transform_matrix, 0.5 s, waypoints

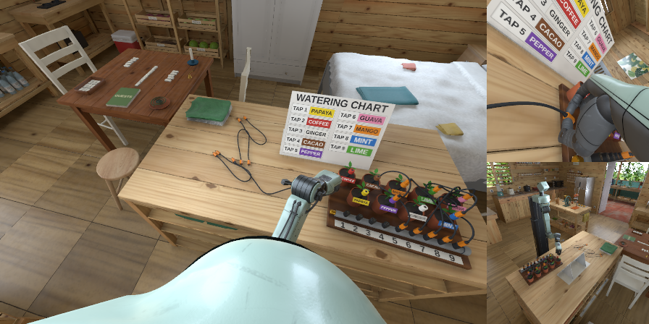R 557 -207 868, 4 -33 -94, 87 -45 20, 1, tips 22 41 129, 25 68 130, 8 54 75, -13 52 67. Base. Camera 102 18 1575, 59 15 -79, 25 -97 0
matrix: 0.487 0.872 0.042 0.557 0.830 -0.448 -0.334 -0.207 -0.272 0.197 -0.942 0.868; gripper: 0.001; thumb: 0.022 0.041 0.129; index: 0.025 0.068 0.130; middle: 0.008 0.054 0.075; ring: -0.013 0.052 0.067
base: 0.000 0.000 0.000

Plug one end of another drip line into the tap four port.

matrix: 0.712 0.691 0.126 0.545 0.695 -0.668 -0.267 -0.207 -0.101 0.278 -0.955 0.884; gripper: 0.000; thumb: 0.024 0.053 0.123; index: 0.026 0.058 0.126; middle: 0.008 0.055 0.075; ring: -0.013 0.051 0.067
